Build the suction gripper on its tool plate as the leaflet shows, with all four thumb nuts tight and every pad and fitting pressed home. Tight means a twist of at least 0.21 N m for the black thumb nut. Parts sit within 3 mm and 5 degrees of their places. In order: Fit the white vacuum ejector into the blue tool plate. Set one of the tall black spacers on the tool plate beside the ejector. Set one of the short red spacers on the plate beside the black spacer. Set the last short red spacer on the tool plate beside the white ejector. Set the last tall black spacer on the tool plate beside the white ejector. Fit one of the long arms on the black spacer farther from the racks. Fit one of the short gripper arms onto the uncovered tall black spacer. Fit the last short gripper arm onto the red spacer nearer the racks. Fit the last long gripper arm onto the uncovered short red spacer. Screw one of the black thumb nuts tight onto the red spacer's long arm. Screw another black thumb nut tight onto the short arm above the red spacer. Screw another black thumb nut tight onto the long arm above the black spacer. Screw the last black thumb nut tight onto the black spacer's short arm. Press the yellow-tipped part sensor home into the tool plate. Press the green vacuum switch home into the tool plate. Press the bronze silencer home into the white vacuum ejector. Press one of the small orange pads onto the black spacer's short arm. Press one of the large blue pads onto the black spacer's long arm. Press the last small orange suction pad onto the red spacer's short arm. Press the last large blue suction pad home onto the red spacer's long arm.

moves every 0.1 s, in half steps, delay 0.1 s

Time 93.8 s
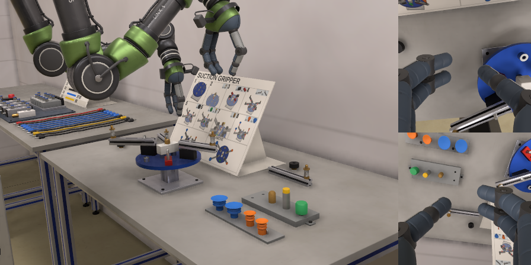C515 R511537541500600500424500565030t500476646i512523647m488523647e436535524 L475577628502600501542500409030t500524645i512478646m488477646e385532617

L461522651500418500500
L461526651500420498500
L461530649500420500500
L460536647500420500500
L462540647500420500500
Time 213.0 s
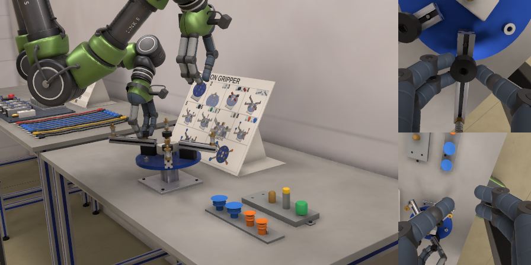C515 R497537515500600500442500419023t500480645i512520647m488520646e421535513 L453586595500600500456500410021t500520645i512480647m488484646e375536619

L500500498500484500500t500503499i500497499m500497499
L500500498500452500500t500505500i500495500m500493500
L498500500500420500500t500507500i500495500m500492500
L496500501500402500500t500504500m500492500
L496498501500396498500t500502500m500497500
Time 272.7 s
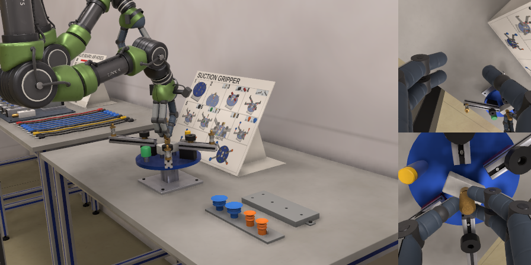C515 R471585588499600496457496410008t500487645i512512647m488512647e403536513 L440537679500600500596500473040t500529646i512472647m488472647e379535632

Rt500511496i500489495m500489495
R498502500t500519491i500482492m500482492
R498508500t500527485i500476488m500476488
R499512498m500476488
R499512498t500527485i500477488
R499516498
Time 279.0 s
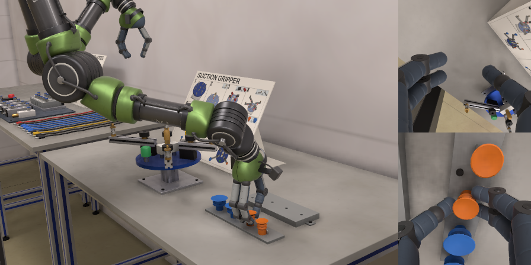C515 R521616508500600500435500424017t500482645i512516647m488516647e429533511 L440537679500600500596500473040t500529646i512472647m488472647e379535632

Rt500502499i500497499m500497499
Rt500506497i500494497m500494497
Rt500509496i500490497m500490497
hold
R498492500
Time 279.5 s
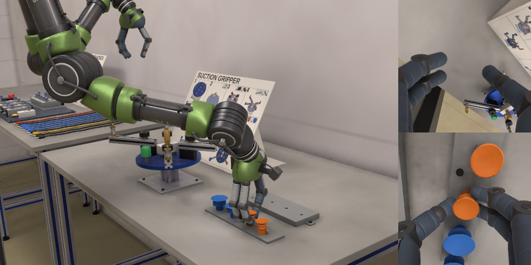C515 R521616508500600500435500424014t500484645i512515646m488515646e429533511 L440537679500600500596500473040t500529646i512472647m488472647e379535632

R498484500
R498472501m500492497
R498460501
R494440515
R487414538
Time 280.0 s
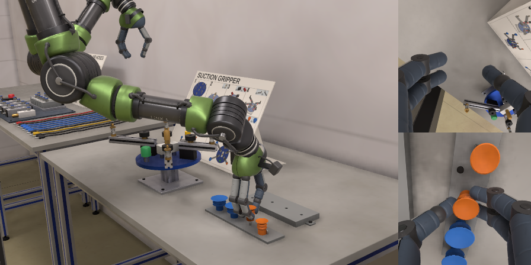C515 R521612508500600500435500424013t500484645i512514647m488514646e428533511 L440537679500600500596500473040t500529646i512472647m488472647e379535632

R478402567
R471402590
R465412605
R464422613500500502500
R463430617
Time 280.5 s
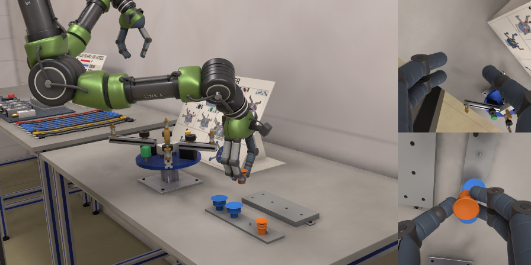C515 R517593522501600500435500424013t500484645i512514647m488514646e419535515 L440537679500600500596500473040t500529646i512472647m488472647e379535632

R464434621
R463438623
R461444624
R459450626
R458454628500500500500
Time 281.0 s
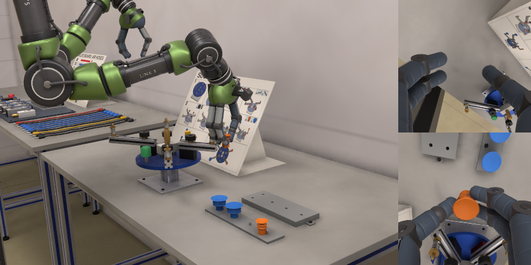C515 R510579548500600499435499424013t500484645i512514647m488514646e415536518 L440537679500600500596500473040t500529646i512472647m488472647e379535632

R463466617
R470482596
R479494565
hold
R495500511
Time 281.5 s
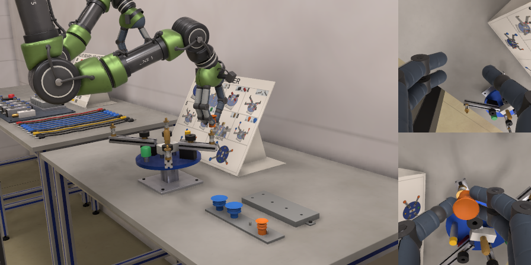C515 R503573571500600498435499424013t500484645i512514647m488514646e416535521 L440537679500600500596500473040t500529646i512472647m488472647e379535632

hold
hold
R499500498
R499504498502500500500
R497508497504500499500
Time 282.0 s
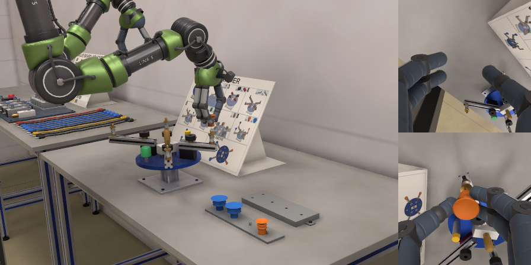C515 R502573573500600499435499424013t500484645i512514647m488514646e416535521 L440537679500600500596500473040t500529646i512472647m488472647e379535632

R497512495505500497500
R497514495505500497500
R499514496
R499514498
R498512500
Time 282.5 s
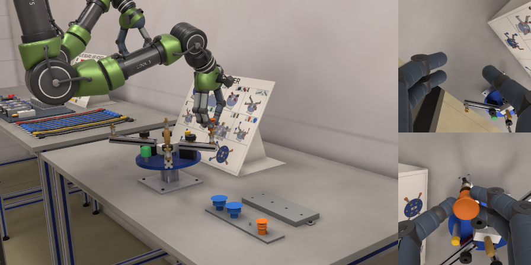C515 R502576573501600502435502424013t500484645i512514647m488514646e414536520 L440537679500600500596500473040t500529646i512472647m488472647e379535632

R498508500
hold
hold
hold
R499502498t500514494i500487495m500487495
R499506498t500523488i500480491m500480491
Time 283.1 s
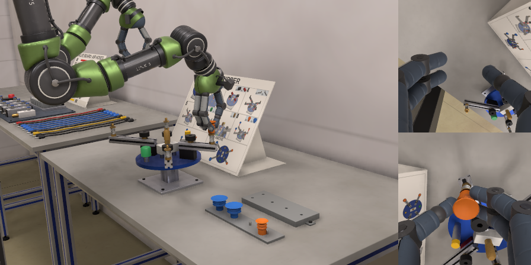C515 R502578573501600502435502424013t500484645i512514647m488514646e414536520 L440537679500600500596500473040t500529646i512472647m488472647e379535632

R499510498t500527485i500476489m500476489
R498512500i500476488m500476488
R496516499
R497520497
R497524497
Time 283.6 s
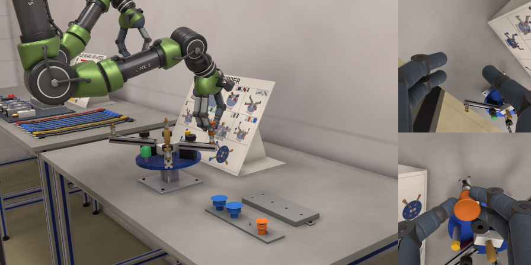C515 R502579573502600502435502424010t500486643i512513646m488514646e414536520 L440537679500600500596500473040t500529646i512472647m488472647e379535632

R499526498
hold
R497518497
R495502497i500481491m500480491
R497494497
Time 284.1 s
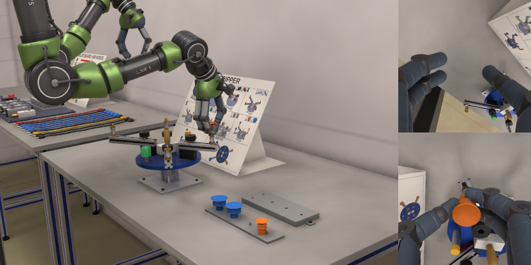C515 R502581573501600501435502424005t500487643i512509644m488510644e414536520 L440537679500600500596500473040t500529646i512472647m488472647e379535632

R496488499
R496484499
R496480499
hold
Rt500526485
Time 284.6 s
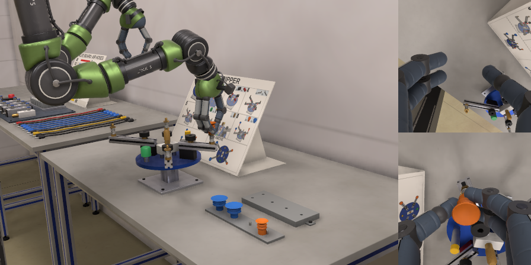C515 R502580573500600501435501424006t500486643i512508645m488510645e414536520 L440537679500600500596500473040t500529646i512472647m488472647e379535632

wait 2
Rt500516492i500489495m500489495
R498484500t500503499i500498499m500498499
R498482500t500499500i500501500m500501500
R498480500t500498500i500503500m500502500
R498468500t500498499i500503499m500504499
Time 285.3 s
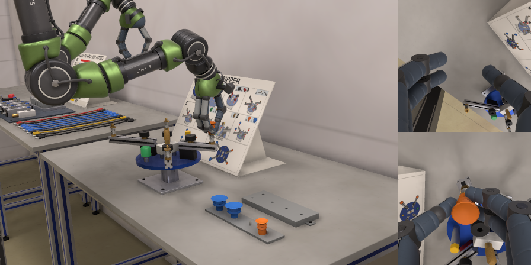C515 R502580573501600501435501424010t500483644i512510646m488511645e413536520 L440537679500600500596500473040t500529646i512472647m488472647e379535632

R499452498t500495500i500508500m500507500
R500432482500498500500t500491500i500511499m500511500
R503422460500494500500t500493501i500511500
R505458427498488501500t500487501i500515501m500514501
R505512399498482501500t500491501i500511501
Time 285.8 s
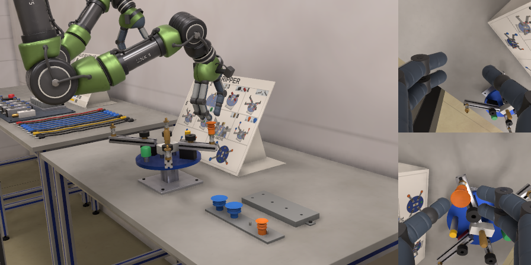C515 R502568569501600502437502422033t500474645i512523646m488523646e415536520 L440537679500600500596500473040t500529646i512472647m488472647e379535632

R505562388498480501500t500494500
R505586390500480502500i500503500
R503600398500482500500
R504608404498484500500
R502612410498484500500
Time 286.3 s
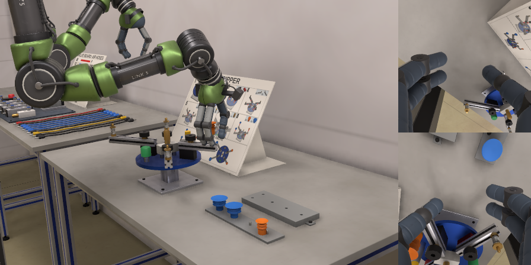C515 R504582546500600501449501414049t500466645i512532646m488532647e410536517 L440537679500600500596500473040t500529646i512472647m488472647e379535632

R502612418498486500500
R500598436498488500500
R500578455
R500548475498496500500
hold
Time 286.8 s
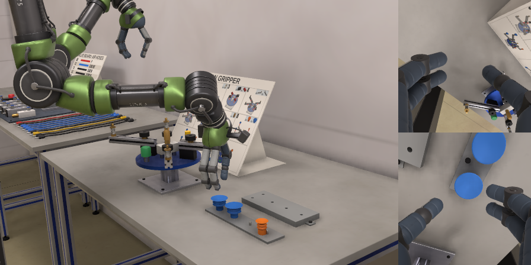C515 R505604532500600500456500410049t500466645i512533646m488532647e411536516 L440537679500600500596500473040t500529646i512472647m488472647e379535632

hold
R498500500500500500500
hold
hold
R500514500
R500528500
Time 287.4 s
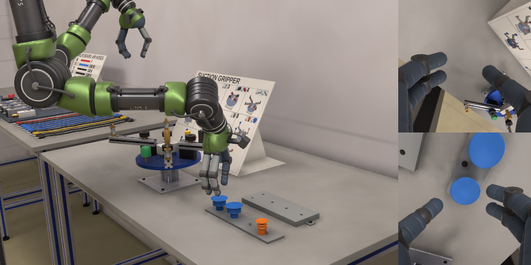C515 R505605531499600500457500410049t500466645i512533646m488532647e412536516 L440537679500600500596500473040t500529646i512472647m488472647e379535632

R500540500
R498540500500500498500
R498536500
R498528500t500504500i500496500m500496500
R498518500t500505500i500495500m500495500
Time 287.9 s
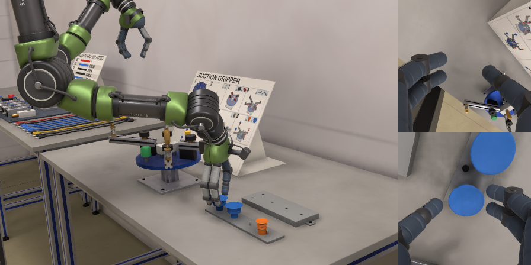C515 R505613532500600500457500410049t500466645i512533646m488532647e413536516 L440537679500600500596500473040t500529646i512472647m488472647e379535632

Rm500495500
Rt500505500i500495500m500495500
R500500500t500505500i500495500m500495500
Ri500495500m500495500
Rt500504500i500495500m500495500
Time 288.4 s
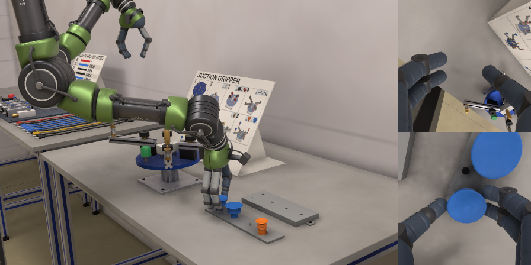C515 R505615532500600500457500410036t500473645i512526646m488526647e414536516 L440537679500600500596500473040t500529646i512472647m488472647e379535632

Rt500504500i500495500m500495500
Rt500504500i500495500m500499500
Rt500504500i500501500
Rt500503499i500497499m500496499
Rt500506498i500494498m500492498
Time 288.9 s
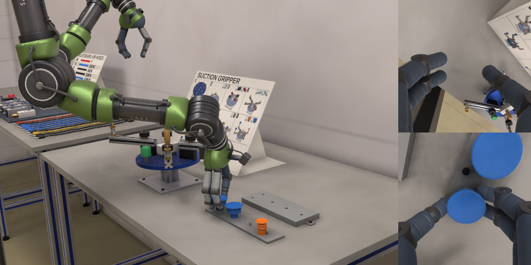C515 R505615532500600500457500410028t500477646i512522647m488523647e414536516 L440537679500600500596500473040t500529646i512472647m488472647e379535632

Rt500509496i500490497m500490497
R499494498t500509497
R498484500t500509497m500490497
R498468500
R496452501
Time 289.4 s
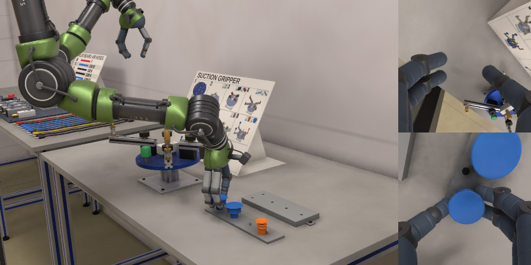C515 R505615531500600500457500410024t500480644i512520646m488520646e414536516 L440537679500600500596500473040t500529646i512472647m488472647e379535632

R490426508500496500500m500492498
R477398519500492500500
R458382538500488500500
R440382556500484500500
R422396572500478502500
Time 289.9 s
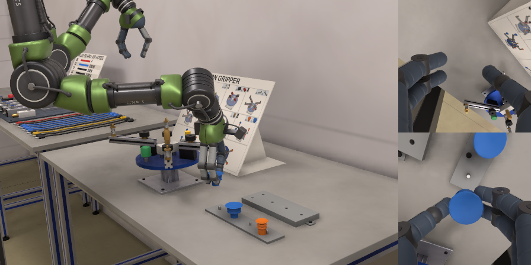C515 R502598535501600500460501408022t500480644i512519646m488519646e408536516 L440537679500600500596500473040t500529646i512472647m488472647e379535632

R413410583500476502500
R405422591500472502500
R402432594500472502500
R399442598500470502500
R396452601501470502500
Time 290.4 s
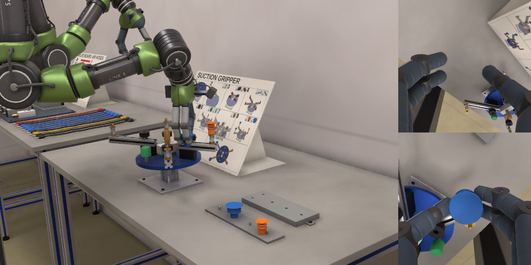C515 R484578552501600499477499403022t500480644i512519646m488519646e397536514 L440537679500600500596500473040t500529646i512472647m488472647e379535632

R394458603502468500500
R392464604502468500500
R392470604501468502500
R389476606501468502500
R389482606501468502500
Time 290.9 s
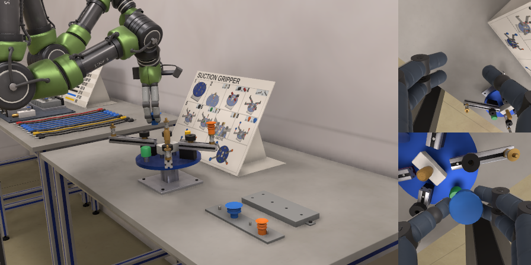C515 R462569575501600499500499400022t500480644i512519646m488519646e395535507 L440537679500600500596500473040t500529646i512472647m488472647e379535632

R389488608501468502500
R391496608501468502500
R389508608500468502500
R402520594500472502500
R424532573501478502500
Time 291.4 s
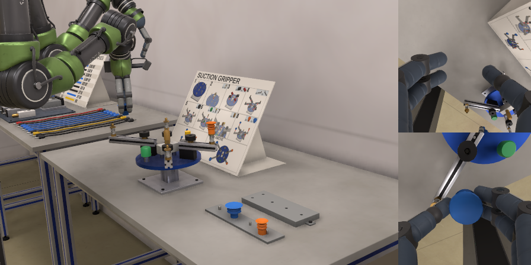C515 R439567598501600498523498403022t500480644i512519646m488519646e402536509 L440537679500600500596500473040t500529646i512472647m488472647e379535632

R451532544502486500500
R474522523
hold
hold
R499500498501500502500
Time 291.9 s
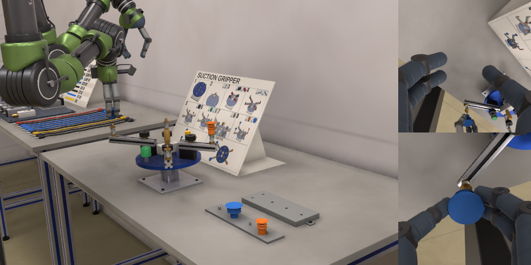C515 R429572608501600498533498406022t500480644i512519646m488520646e405536513 L440537679500600500596500473040t500529646i512472647m488472647e379535632

Rm500491497
hold
R499500498
R499504496
R499508496500500502500
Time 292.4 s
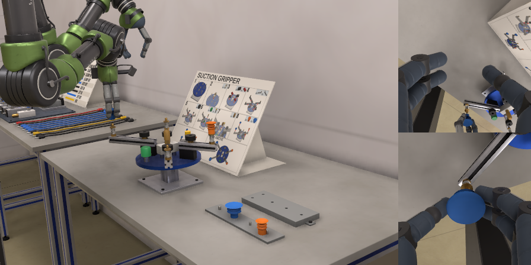C515 R429573608500600499533499406025t500479645i512520646m488520647e405536513 L440537679500600500596500473040t500529646i512472647m488472647e379535632

R499512494
R499512494501500504500
R499514496
R499514498
R500514498
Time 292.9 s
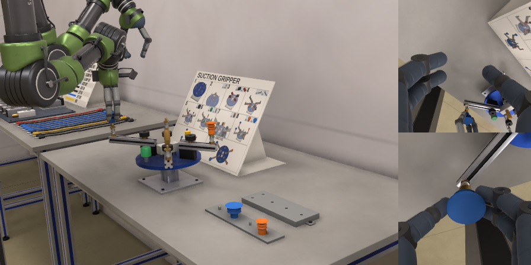C515 R429575607498600499533499406025t500478645i512520646m488520647e404536513 L440537679500600500596500473040t500529646i512472647m488472647e379535632

R499512498
hold
hold
hold
Rt500511497i500492498
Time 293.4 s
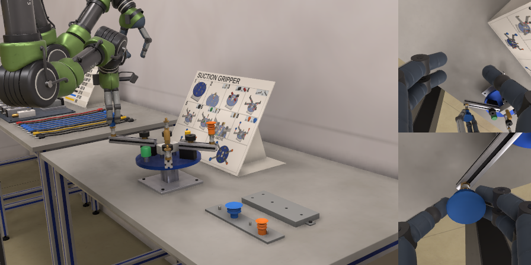C515 R429577607498600499533500406025t500478645i512520646m488520647e404536512 L440537679500600500596500473040t500529646i512472647m488472647e379535632

R499502498t500520492i500485495m500483493
R499508498t500529486i500477491m500475489
R499512498t500529486
R499514498i500477491m500475489
R499518498
R499522498
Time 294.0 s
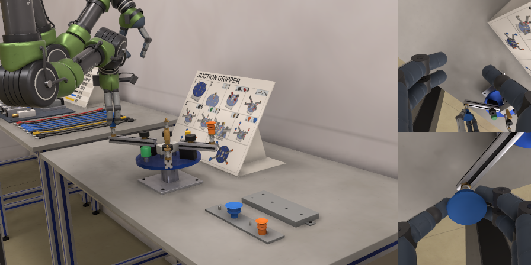C515 R429578607498600499533500406023t500480644i512520646m488520646e404536512 L440537679500600500596500473040t500529646i512472647m488472647e379535632

R499526498
R499526496
R499522496m500476491
R499516496
R499510496
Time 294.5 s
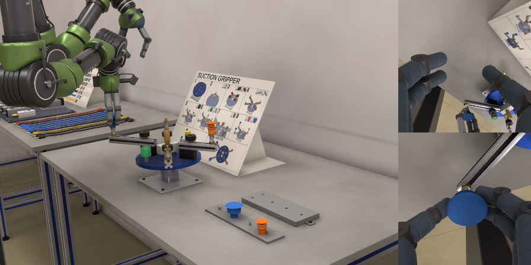C515 R429579608498600499533500406023t500480644i512520646m488520645e404536512 L440537679500600500596500473040t500529646i512472647m488472647e379535632

R499506496
R499502496
R499498496
R499494496
hold
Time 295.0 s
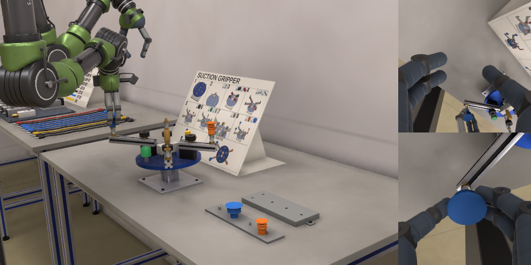C515 R429578608498600499533499406023t500480644i512520646m488520646e404536512 L440537679500600500596500473040t500529646i512472647m488472647e379535633

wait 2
Rt500519492i500484494m500484494
R499498496t500505499i500496499m500496499
Rt500499500i500501500m500501500
R499494498t500498500i500503500m500503500
R499480498t500498500i500504500m500504500
R502462492t500496500i500506500m500506500
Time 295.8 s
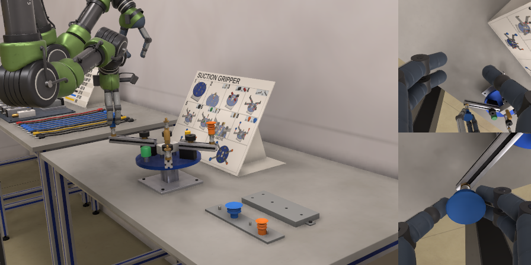C515 R429578607498600499533500406027t500477645i512521646m488521646e404536512 L440537679500600500596500473040t500529646i512472647m488472647e379535632

R526448467500506500500t500490500i500510500m500509500
R556442435500512500500t500499500i500501500m500501500
R582460402500520500500t500506499i500495499m500495499
R594482386499522498500t500509499i500491499m500492499
R602500378499524498500t500501500i500498500m500498500
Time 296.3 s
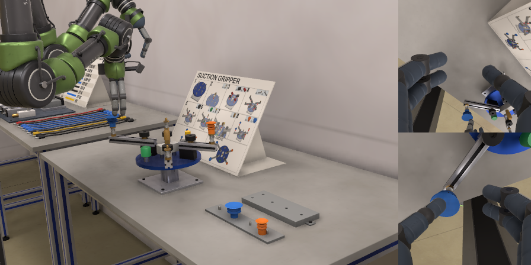C515 R437569599498600499528500404039t500471645i512527646m488527646e402536509 L440537679500600499596500473040t500529646i512472647m488472647e379535632

R602510378499524498500t500506499i500496499m500496499
R604516378499524498500t500498501i500503501m500502501
R604522380499524498500m500502501
R604526378499524498500
R604528378499524498500
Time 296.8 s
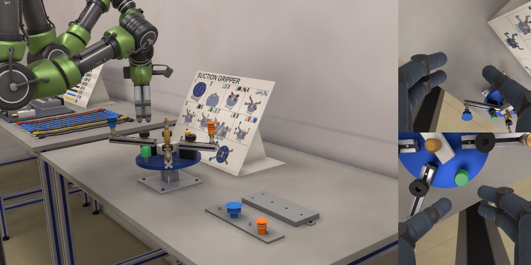C515 R459570573498600500510500401031t500476645i512524646m488524646e394535507 L440537679500600500596500473040t500529646i512472647m488472647e379535632

R604530378499524498500
R602532378497524497500
R602534380497524497500
R602536380498524500500
R604538380498524500500
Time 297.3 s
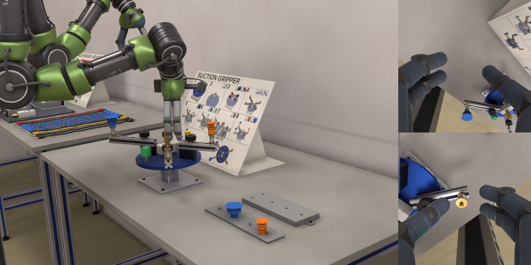C515 R481577548499600500492500400034t500474645i512525647m488525647e397536514 L440537679500600500596500473040t500529646i512472647m488472647e379535632

R604542380499524498500
R601544382499524498500
R601548382499524498500
R601550384499524498500
R598556385499524498500
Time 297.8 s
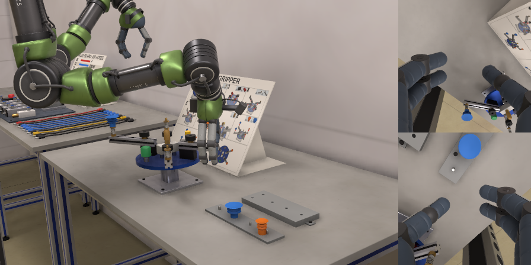C515 R504586523499600501475501403034t500474645i512525647m488525647e414536515 L440537679500600500596500473040t500529646i512472647m488472647e379535632

R596564389499522498500
R590572396498522500500
R570572418498516500500
R548566443499512498500
R524544469
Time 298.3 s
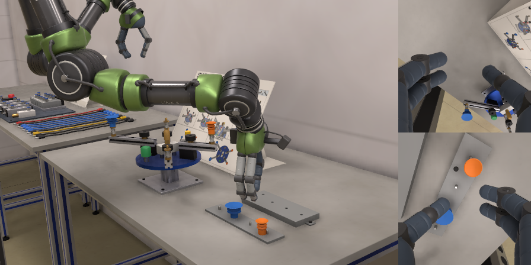C515 R524600500499600501459500409034t500474645i512525647m488525647e435531507 L440537679500600500596500473040t500529646i512472647m488472647e379535632

hold
hold
R498500501498500500500
hold
hold
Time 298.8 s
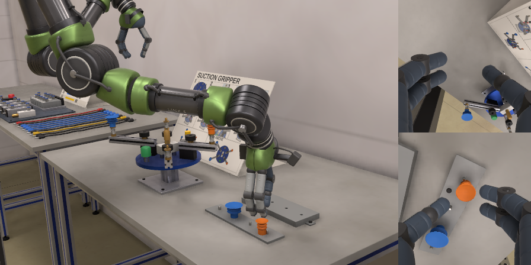C515 R527605496500600500457500410034t500474645i512525647m488525647e439529505 L440537679500600500596500473040t500529646i512472647m488472647e379535632

R498514500
R498528501
R496540501
R496542501
R498536500
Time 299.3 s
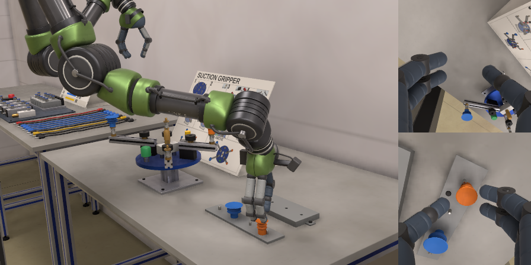C515 R527610497500600500457500410034t500474645i512525647m488525647e440529505 L440537679500600500596500473040t500529646i512472647m488472647e379535632

R498528500t500503500i500496500m500496500
R498518500t500504500i500495500m500495500
R498510501t500504500i500495500m500495500
Rt500504500i500495500m500495500
Rt500504500i500495500m500495500
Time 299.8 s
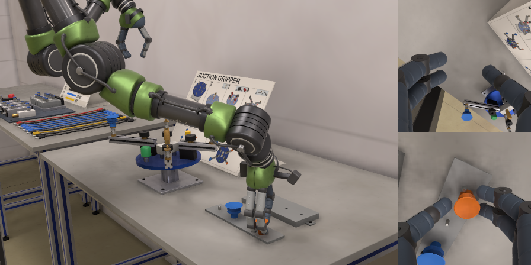C515 R527616497500600500457500410027t500477645i512521647m488521647e442528504 L440537679500600500596500473040t500529646i512472647m488472647e379535632

Rt500504500i500495500m500495500
Rt500504500i500495500m500495500
Rt500504500i500495500m500495500
Rt500499500i500495500m500495500
Rt500502499i500498499m500498499
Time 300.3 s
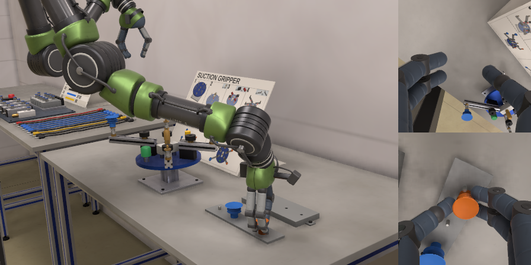C515 R527616497500600500457500410016t500482645i512515647m488515647e442528504 L440537679500600500596500473040t500529646i512472647m488472647e379535632

Rt500506498i500496498m500496498
Rt500511496i500494497m500494497
Rt500511496i500493497m500493497
R498492500i500492497m500492497
R498484500
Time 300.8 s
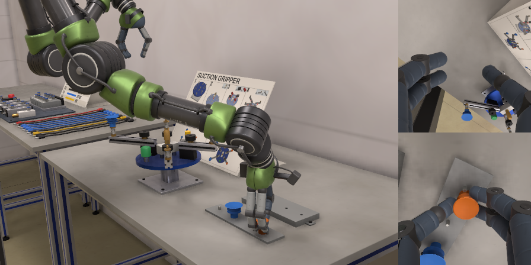C515 R527616497500600500457500410013t500484645i512514646m488513646e442528504 L440537679500600500596500473040t500529646i512472647m488472647e379535632

R496468499
R496450501
R484430517500496500500
R462408538498490500500
R438402564498484500500
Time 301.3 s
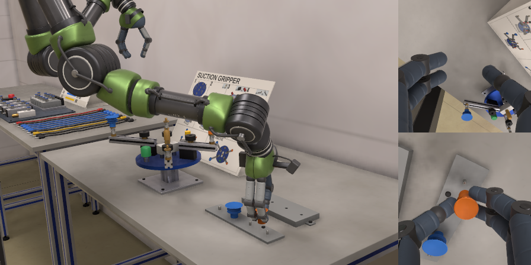C515 R526608497500600500458500409012t500484644i512513646m488513646e439530506 L440537679500600500596500473040t500529646i512472647m488472647e379535632

R419406584500478500500
R408418596500476502500
R403430601500474502500
R400438604500472502500
R398446606500472502500
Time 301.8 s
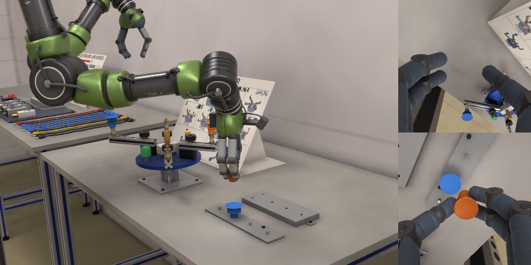C515 R510589514501600499471499404012t500485644i512513646m488513646e420535513 L440537679500600500596500473040t500529646i512472647m488472647e379535632

R398450606500470502500
R395456607500470502500
R395460609500470502500
R393468609501470502500
R403478599501474502500
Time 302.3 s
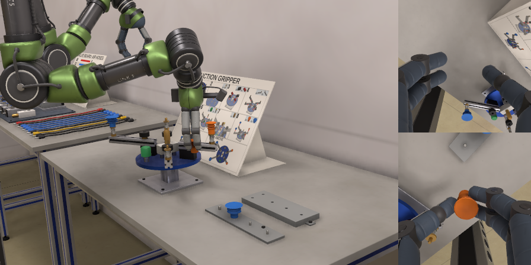C515 R489579537501600497493497400011t500485644i512513646m488513646e402536516 L440537679500600500596500473040t500529646i512472647m488472647e379535632

R420492580501478502500
R444502555501484502500
R470504530
hold
hold
